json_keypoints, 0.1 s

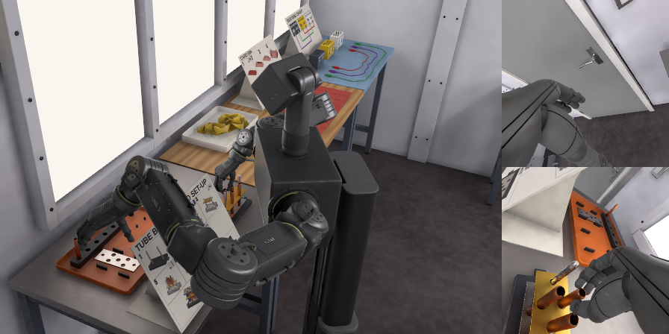R 175 -487 968, 2 3 -100, 90 44 3, 14, tips 12 26 105, 20 52 105, 5 53 106, -8 34 52, -18 33 49. L 493 165 1297, 0 0 -100, -100 0 0, 81, tips 13 10 103, 18 -89 104, 3 -90 105, -11 -90 102, -24 -88 86. Base. Camera 322 1102 2071, -13 -84 -53, -99 12 4
{"right": {"points": [171.9, -489.7, 1087.9, 159.3, -494.1, 967.4, 190.1, -479.2, 968.5], "thumb": [12.4, 25.7, 104.6], "index": [20.2, 52.4, 105.4], "middle": [5.2, 52.7, 105.8], "ring": [-8.3, 34.0, 52.4], "little": [-18.4, 33.2, 48.5]}, "left": {"points": [493.5, 165.1, 1417.0, 442.9, 165.2, 1297.1, 543.5, 165.2, 1296.9], "thumb": [12.7, 10.4, 103.3], "index": [17.7, -89.1, 104.2], "middle": [3.3, -89.6, 105.2], "ring": [-10.5, -90.1, 102.1], "little": [-23.7, -87.9, 85.7]}, "base": [0.0, 0.0, 0.000]}

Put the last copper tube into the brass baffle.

{"right": {"points": [172.0, -489.8, 1087.8, 159.3, -494.3, 967.3, 190.4, -479.2, 968.5], "thumb": [12.3, 25.5, 104.0], "index": [20.2, 52.8, 105.4], "middle": [5.2, 52.8, 105.8], "ring": [-8.3, 34.0, 54.6], "little": [-18.4, 33.3, 49.3]}, "base": [0.2, 0.0, 0.000]}
